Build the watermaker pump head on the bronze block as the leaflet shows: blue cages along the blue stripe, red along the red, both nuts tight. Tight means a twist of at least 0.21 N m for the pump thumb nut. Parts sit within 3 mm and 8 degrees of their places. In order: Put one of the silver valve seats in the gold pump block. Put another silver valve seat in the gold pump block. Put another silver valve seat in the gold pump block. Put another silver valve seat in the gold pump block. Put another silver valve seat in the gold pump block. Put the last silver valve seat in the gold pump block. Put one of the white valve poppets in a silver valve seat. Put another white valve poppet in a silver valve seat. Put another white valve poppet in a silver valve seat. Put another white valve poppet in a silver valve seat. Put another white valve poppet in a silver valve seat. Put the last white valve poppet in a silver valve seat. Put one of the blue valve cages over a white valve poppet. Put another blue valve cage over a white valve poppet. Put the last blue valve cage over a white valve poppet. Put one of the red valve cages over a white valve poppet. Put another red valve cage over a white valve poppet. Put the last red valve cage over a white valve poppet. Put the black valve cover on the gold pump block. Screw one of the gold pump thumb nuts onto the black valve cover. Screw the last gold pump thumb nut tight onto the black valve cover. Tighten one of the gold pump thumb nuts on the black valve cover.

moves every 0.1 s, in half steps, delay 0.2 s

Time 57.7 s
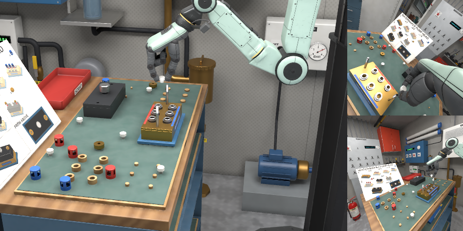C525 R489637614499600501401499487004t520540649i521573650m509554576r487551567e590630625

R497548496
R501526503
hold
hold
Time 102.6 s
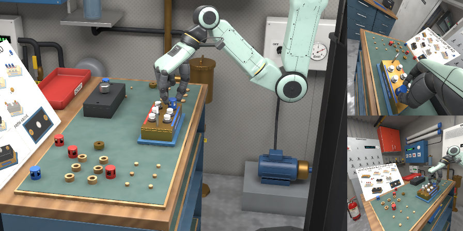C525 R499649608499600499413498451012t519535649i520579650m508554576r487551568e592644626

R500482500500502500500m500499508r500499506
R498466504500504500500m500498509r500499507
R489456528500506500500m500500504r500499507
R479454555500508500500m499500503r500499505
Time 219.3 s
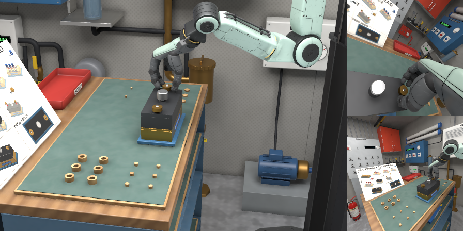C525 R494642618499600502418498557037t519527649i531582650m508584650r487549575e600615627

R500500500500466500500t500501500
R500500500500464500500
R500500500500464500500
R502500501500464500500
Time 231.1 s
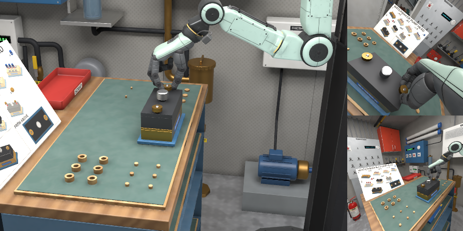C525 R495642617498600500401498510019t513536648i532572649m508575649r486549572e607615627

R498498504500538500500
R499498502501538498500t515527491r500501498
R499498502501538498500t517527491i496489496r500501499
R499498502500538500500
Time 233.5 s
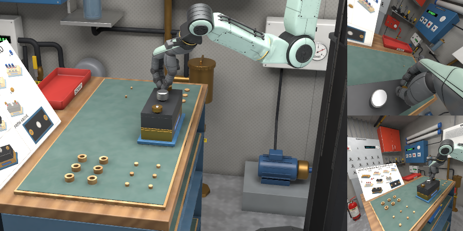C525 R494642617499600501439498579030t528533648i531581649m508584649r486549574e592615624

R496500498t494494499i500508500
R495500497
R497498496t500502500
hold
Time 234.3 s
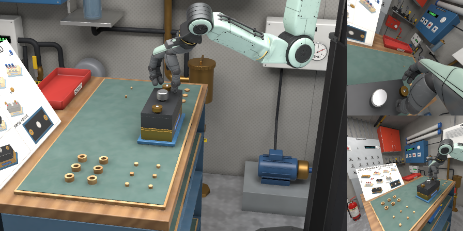C525 R494639617499600502439498579060t519517648i531595650m508596649r486548580e591615623

R464424499
R460432498
R462452499
R477474501
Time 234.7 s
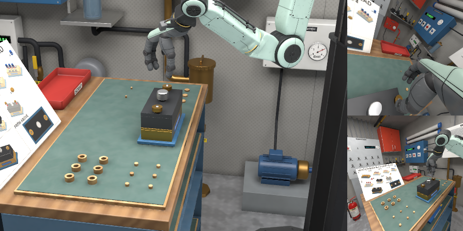C525 R488625616499600501440498580060t519517648i531595650m508596649r486548580e579613619

hold
hold
hold
R499500493500490500500t500502500i500499500m500499500
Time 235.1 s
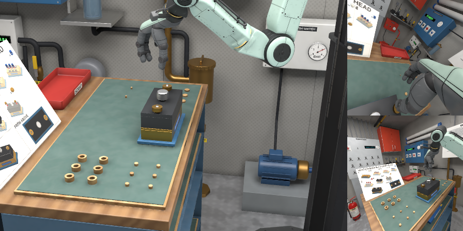C525 R485622616499600502440498580060t519517648i531595650m508596649r486548580e575612618

R500502488500480500500t500505500i500495500m500495500
R502502480500472500500t500508500i500492500m500492500
R505502471499468502500t500510500i500494500m500490500
R506504464499466502500t500503500i500495500m500496500
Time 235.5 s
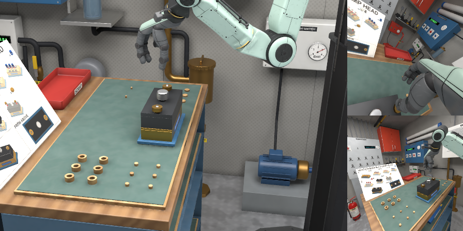C525 R485622614499600502430498571050t519521648i531590650m508591649r486548580e577613619

R505506462500466500500t500502500i500496500m500496500
R503508461500466500500i500499500m500499500
R503506458498466499500t501510498i500496499m500495499r500501498
R503508458498466499500t500501500i500499500m500499500r500501500
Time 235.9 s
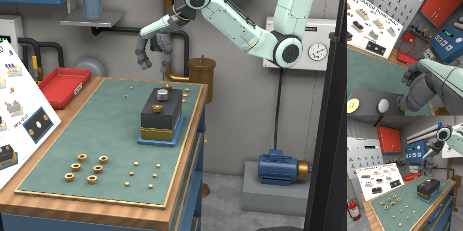C525 R486623605498600502414498550040t519526648i531585650m508585649r486548580e582614620

R504510459497468501500t500503500i500498500m500499500
R505510457497468501500t501509498i499495499m500495499r500500498
R504510456499466502500t500499500i500501500m500500501r500499500
R504512456500466500500t500495501i500502501m500502501
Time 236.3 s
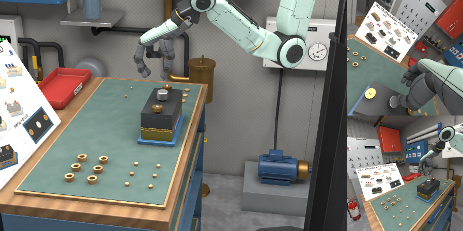C525 R486625596498600501404498527029t520533648i530581649m508581649r486549579e585614620

R504514459498466499500
R503516461497466501500m500502500
R505520462499466502500
R504524463500466500500
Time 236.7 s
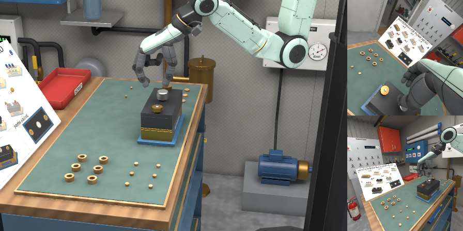C525 R487628586498600500400498500036t520529648i530584650m508583650r486548579e587614621

R502526467498468499500
R501532473497470501500
R501540482497472501500
R502540492500482500500
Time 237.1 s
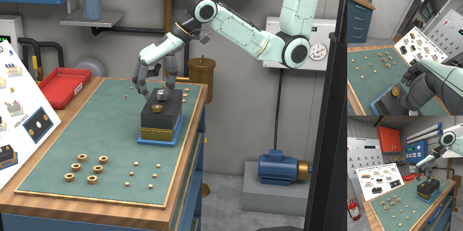C525 R488634579498600500403498475037t520528648i530584650m508584650r486548579e588615622

R501536498
R500522500
R499508502
hold
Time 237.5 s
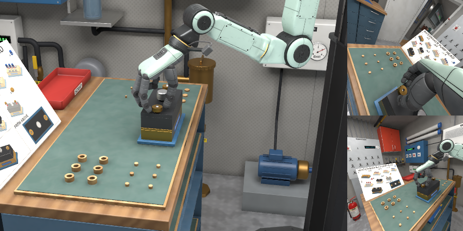C525 R488642577498600500405498467037t520528648i530584650m508584650r486548579e590615623

hold
Rt500502500i500497500m500498500
R502500501498500499500t500505500i500494500m500495500
Rt500508500i500491500m500492500
Rt500510500i500490500m500490500
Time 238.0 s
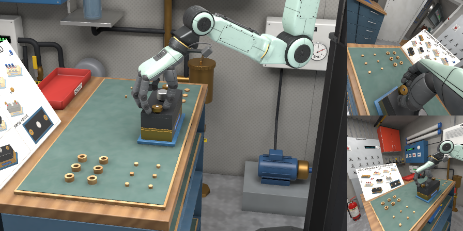C525 R488642578498600499405498468034t520529649i530582650m508583650r486548579e591615623

Rt500499500i500494500m500490500
R498500499500504500500i500499499m500498500
R500500500500516500500t501512497i499493498m500497498r500501499
R502500501500530500500t502524493i499489496m500493495r500500497
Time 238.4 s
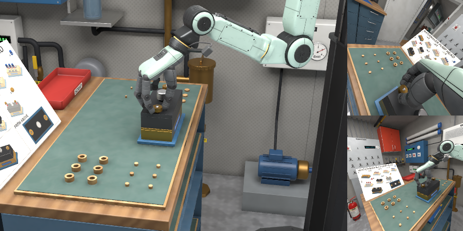C525 R488642578498600499405498468023t520532649i531575651m508574651r486548579e590615623

R503500499500536500500t503531490i498485495m499488494r500500496
R500498500502536501500
R498498499502536501500t507528491m499486494r500500497
R497498501500538500500r500500497
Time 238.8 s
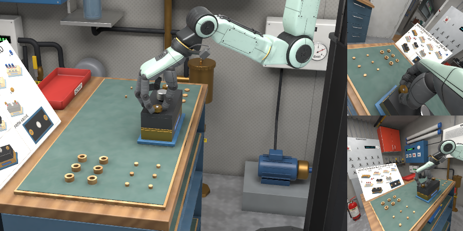C525 R488642578498600499401498490020t516535648i532573650m508575650r486548576e591615622

R499498502500538500500t511528491r500501497
R499498502500538500500r500501497
R499498502501538498500t514528491r500501497
R500498500501538498500
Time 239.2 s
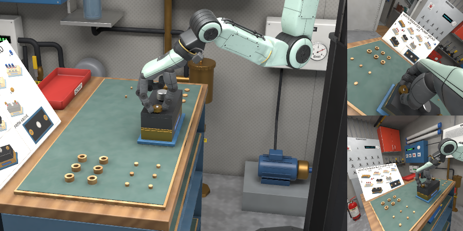C525 R488642577498600500402498518019t513535648i532572650m508574650r486549572e588614620

R500500500501538498500t514529490i496486495r500501497
R499500502500538500500
R501500503500538500500
R501498503501536498500t516529490i497488495r500501499
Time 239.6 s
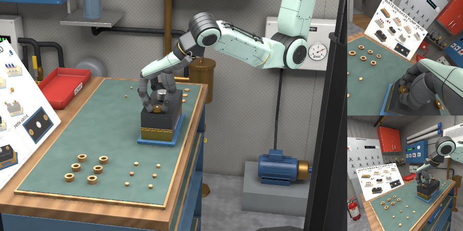C525 R488642577498600500411498545019t514535648i531571650m508575650r486550568e583614615

R501498503501522498500
Rt519528490i496487495r500501500
R501498503
Rt521529490m500485493
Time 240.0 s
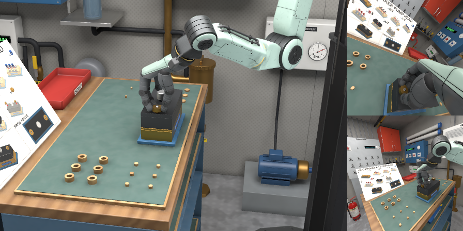C525 R488642577498600500421498561018t511536648i532571650m508575650r486551567e580613612

Rt514522494i497489496m500489495
Rt506508499i499496499m500496499
R498500499500498500500t499500500i500499500m499501501
R498500499t499500500m499502501
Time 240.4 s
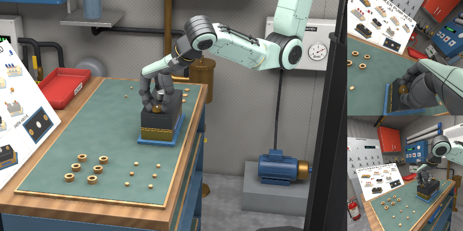C525 R488642578498600501421498561019t513535648i531573650m508574649r486552567e580613612

Rt500500499i500500499m500502500
Rt501500499i500500499m500502499
Rt501498500i500502500m500504500
Rt504494500i500509500m500507500r500499503
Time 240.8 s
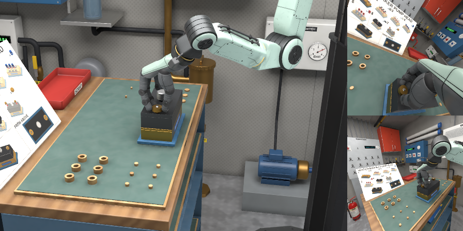C525 R488642578498600501420498560023t511533648i532574650m508576650r486552567e580613613

Rt507491501i499513500m500509501r500499506
R501498498t506490501i499513500m501510500r500499506
R500496500m501508500r500499507
R500482500500502500500t502497500r500499506
